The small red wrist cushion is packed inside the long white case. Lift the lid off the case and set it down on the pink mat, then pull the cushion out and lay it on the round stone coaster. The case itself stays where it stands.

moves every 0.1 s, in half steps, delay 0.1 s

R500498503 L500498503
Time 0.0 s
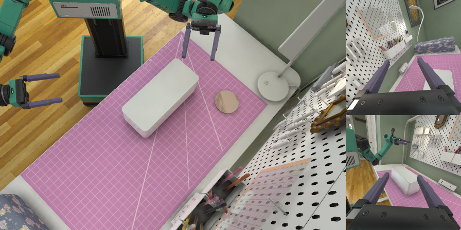C572 R424714339597507522522495403080e355737394 L534688355480507402406525521080e529745446

R498494501 L498494501
R498482501e502484499 L498482501e500484500
R498466501e500466500 L498466501e498468501
R500452503e500454500 L498452504e502454499
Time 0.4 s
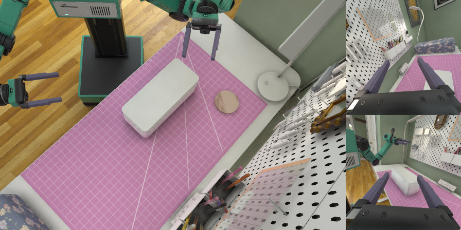C572 R424710339597507522522495403080e355734394 L534684355480507402405525521080e529742446

R498444504e500452497 L498444504e508450497
R500448503e500454497 L500448503e506452498
R498454501e502456499 L500454503e502456499
R498458501e502458499 L498456501e500458500
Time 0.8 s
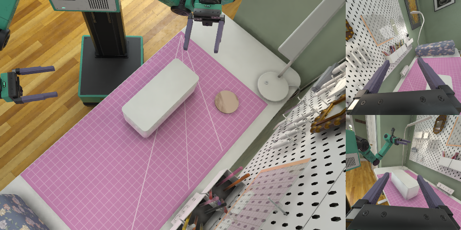C572 R424700339597507522522496403080e355726394 L534675355480507402406525521080e530734445

R498458501e500458500 L498458501e500458500
R500460503e500460500 L498460501e498460501
R500460503e500460500 L500460503e497462500
R500468503e501462502 L500468503e492466503
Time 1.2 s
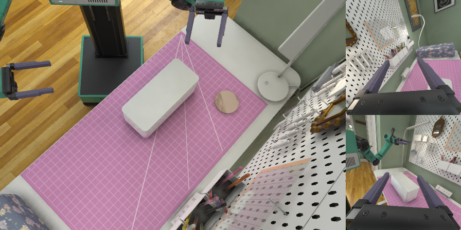C572 R424692339597507522522495403080e355717394 L534666355480507402406525521080e530725446

Re501476502 L500482503e491480504
R498496501 L497494502
hold
hold
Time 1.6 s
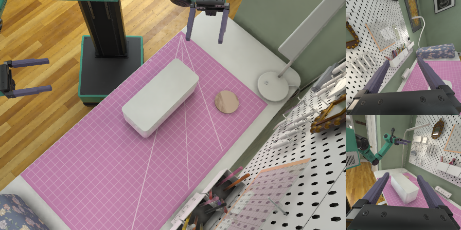C572 R424689339597507522522495403080e355712394 L534663355480507402405525521080e528720446

hold
R504500502484502499500 L501504504501498502500
R509506499468502496494 L502512506504494502494
R515512497449502494500 L503520508508490504500
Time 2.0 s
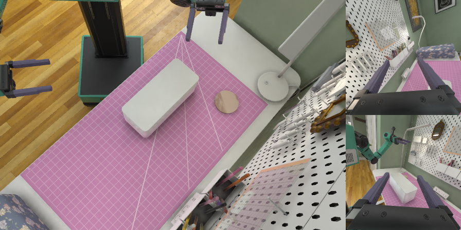C572 R425689338598508520521488403080e355712394 L534664355481508402405524520080e528720446

R521518495433504496489 L504526509512488506489
R527522493413504496500 L505536514516486508500
R532526490399502496494 L506542515517482510494
R535528487390500500500 L506546515519480509500
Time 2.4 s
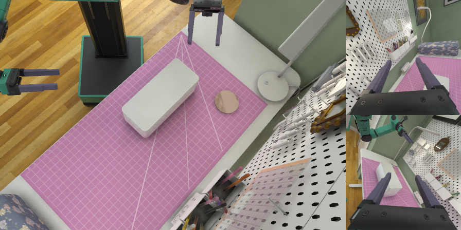C572 R430694337598513512518439423063e358716396 L536671357490516402402517513063e526722450

R535530487386498505494 L506548515520480510494
R536532489384494509500 L506548515520480510500
R536530489382492513495 L507548517520478510495
R535532487384488516500 L507550517520478510500
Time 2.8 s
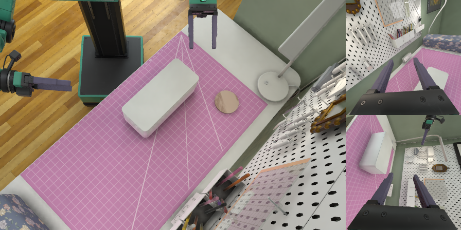C572 R439701333597524498524403506052e363721398 L537683360505531405400508498052e522722457

R535530487384486519494 L507550517520480510494
R535532487386482522500 L504550517520480510500
R533532488388480529494 L506548518521480512494
R533530488390478532500 L506550518521480512500
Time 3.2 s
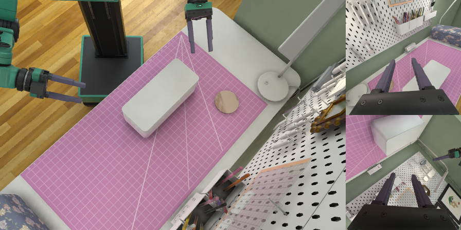C572 R446708330594532488531437571040e365723399 L539693363515544411401502485040e521722460

R533530488390474535494 L506548518520480510494
R533530488392472538500 L504548519520478510500
R532532487394470541494 L504548519520478510494
R532532487398466546500 L504550519520480510500
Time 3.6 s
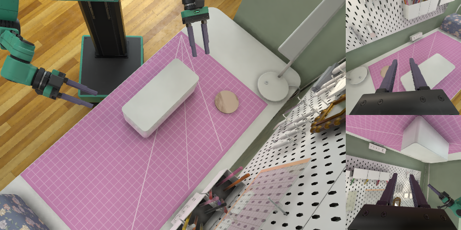C572 R453714327588542476519516597028e366723399 L540703366523557422405497470028e521721463

R533530488400462549494 L504548519520480510494
R532530490402460552500 L504548519521480512500
R531532488406458555495 L504548519521480512495
R531532488409454558500 L502548520520480510500
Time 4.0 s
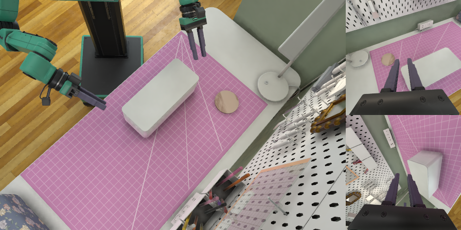C572 R461721325579551466477576560017e366720395 L542714370529570435411495455017e522719464

R531530488413450560494 L502548520520480510494
R531530488415448560500 L502548520520478510500
R532530490419446562497e522474469 L502548520520478510497
R530530491423446565500 L502546520520480510500e525478497
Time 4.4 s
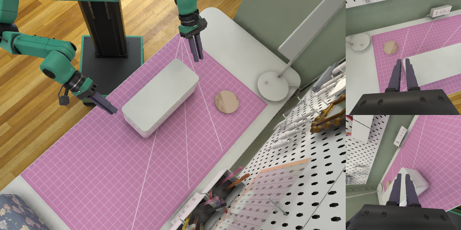C572 R469729321567561457428567483006e369712387 L543726374532582453421496439006e525717463

R529528492430446564500 L501542519518482512500e529468499
R524522493442452556500 L500536517516484508500e522476497
R518518494455460547494 L499530516513486508494e514488492
R512514496468470535500 L498522511509490506500e513490493
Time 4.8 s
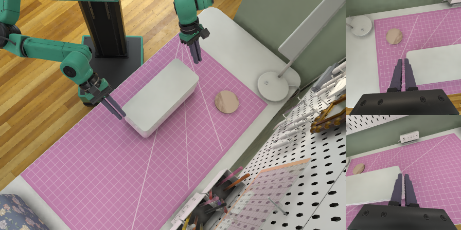C572 R474734319557566451423521439000e374707382 L543734377532588465428499431000e529712463

R509508499479478525500 L499514508507494503500e512488496
R503502500488488514500 L497506507504496502500e509490499
R498500501496496505500 L498500504
R498498501
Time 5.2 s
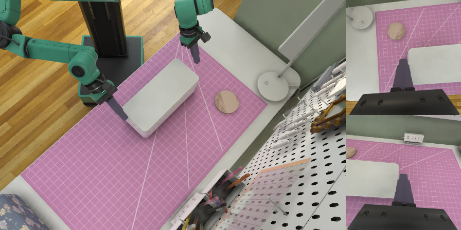C572 R476736319553568449431499428000e377703379 L543737379531591471431500427000e531710463

hold
hold
hold
R498496504 L497496502
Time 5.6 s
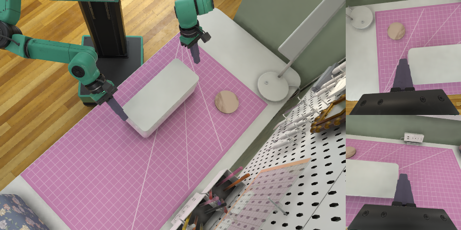C572 R476736319553568449431500428000e377703379 L543737379531591471431500427000e531710463

hold
R497496502 L497496502
hold
hold
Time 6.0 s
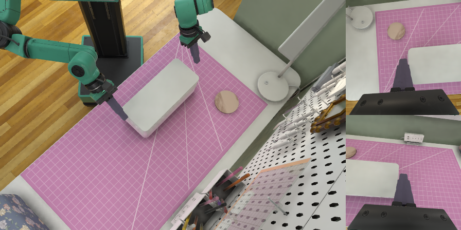C572 R476736319553568449431500428000e377703379 L543737379531591471431500427000e531710463

hold
R498512501497500495500 L500514503
R499530498491500491500 L500530503
R499546498489500488500 L501546504
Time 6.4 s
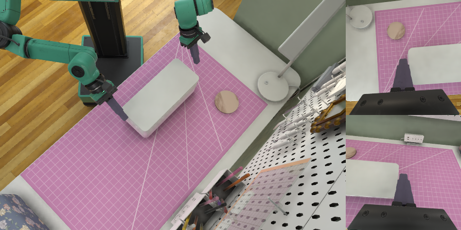C572 R476739319555565447431500428000e376706381 L543740379531591471431500427000e530711464

R500554500488500487500 L500554503
R503548505491500491500 L497546500
R506534508 L492532496
R508516511 L490516493
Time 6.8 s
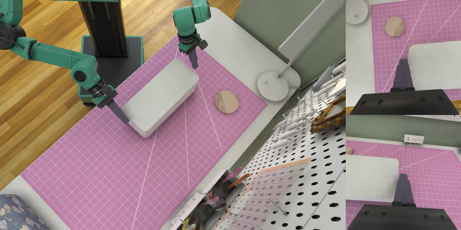C572 R477748319558559444431500428000e375712385 L543749379531591471431500427000e528712466

R507506513 L489504491
R504500509
R502496506 L494496499
R502488506 L494488499
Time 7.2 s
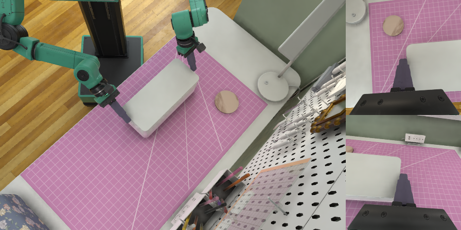C572 R478750320558559444431499428000e376714386 L542751377531591471432500427000e529712465

R503478505 L494476499
R503470505 L494470499
R502468506 L496468501
R502470506 L496470501
